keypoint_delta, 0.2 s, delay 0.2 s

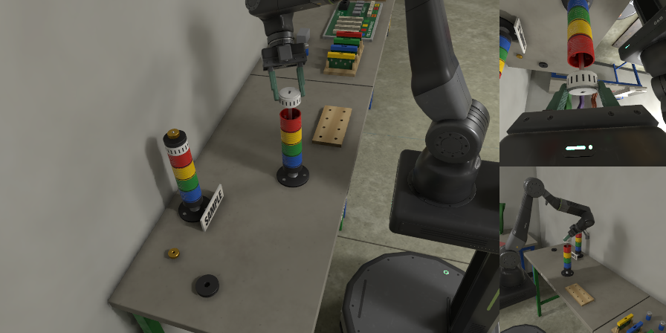R 40 612 908, 8 72 -69, 99 0 12, 57. Base. Camera 911, -7 69 72, 99 10 0

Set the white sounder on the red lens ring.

R500504500511501502491501500 B500500500
